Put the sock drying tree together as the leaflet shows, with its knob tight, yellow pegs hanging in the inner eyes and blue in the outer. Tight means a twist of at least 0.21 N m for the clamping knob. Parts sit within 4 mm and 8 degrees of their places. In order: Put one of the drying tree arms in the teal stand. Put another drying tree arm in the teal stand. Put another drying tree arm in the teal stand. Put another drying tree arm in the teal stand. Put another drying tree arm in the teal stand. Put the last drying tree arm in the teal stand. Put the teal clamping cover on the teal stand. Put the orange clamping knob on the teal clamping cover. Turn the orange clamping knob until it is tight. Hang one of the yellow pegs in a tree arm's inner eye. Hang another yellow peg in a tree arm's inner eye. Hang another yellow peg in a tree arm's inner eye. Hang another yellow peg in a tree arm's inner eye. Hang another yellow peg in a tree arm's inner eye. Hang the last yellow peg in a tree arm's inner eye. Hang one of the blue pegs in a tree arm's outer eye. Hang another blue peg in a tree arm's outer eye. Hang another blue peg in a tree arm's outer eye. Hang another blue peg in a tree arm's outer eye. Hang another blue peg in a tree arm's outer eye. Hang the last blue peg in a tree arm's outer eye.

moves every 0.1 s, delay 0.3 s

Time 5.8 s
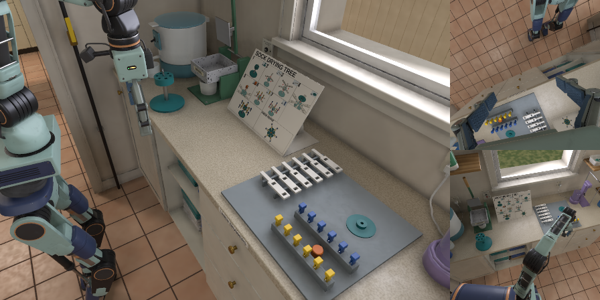C539 R447603413501600501464500593138e365534446

hold
B502498501
B508494503
B515488506
B523482509
B529477512
B535472515
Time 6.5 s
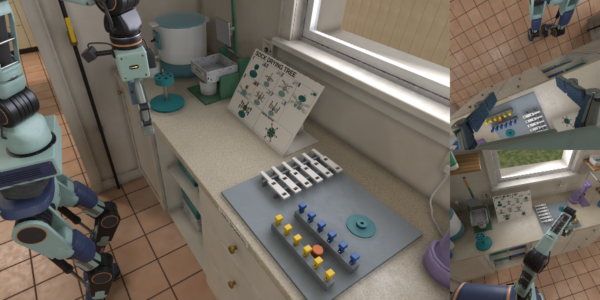C539 R449603413501600501463500593138e366534446

B539469517
B543467517
B544466518
B544466518
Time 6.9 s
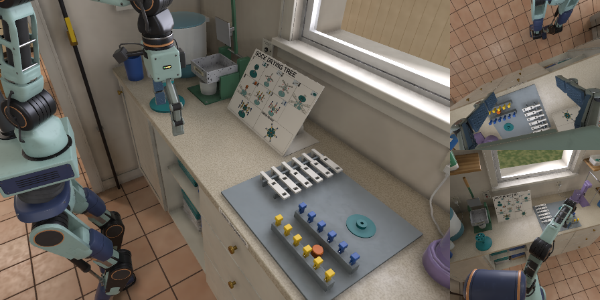C539 R468603413501600501460500592138e381534443

B543467518
B540469517
B536471515
B531475513
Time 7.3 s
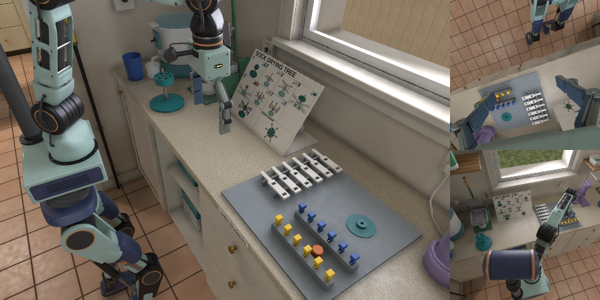C539 R493603414500600501455500589138e405534439

B525480510
B518486508
B511492505
hold
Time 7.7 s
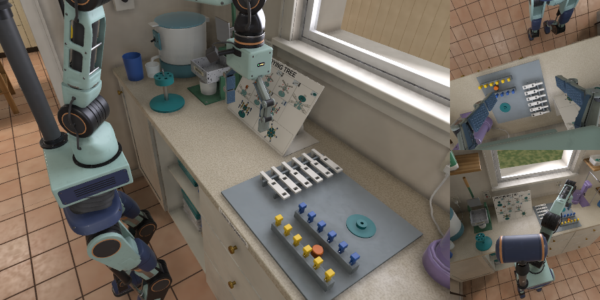C539 R514603416500600501451499587138e426534437

hold
hold
hold
hold
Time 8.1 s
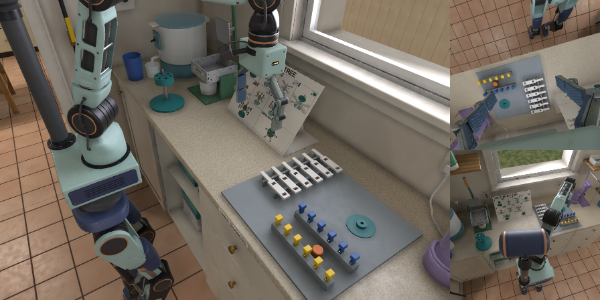C539 R519603417500600501450499587138e433534437

R502507503500503500460
R503515507500507500460
R504520509500510500460
R505522510500512500460
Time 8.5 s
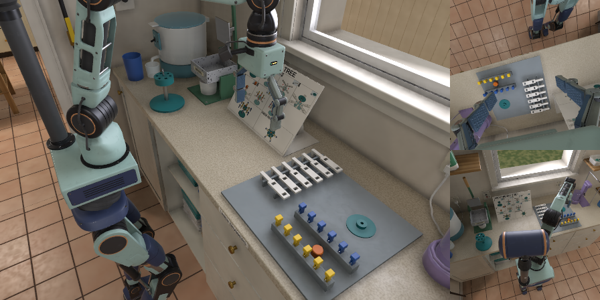C539 R519604417501600501451500587138e432534437

R505522511500513500460
R506524512500515500500
R506525512500517500500
R505524511500517499500
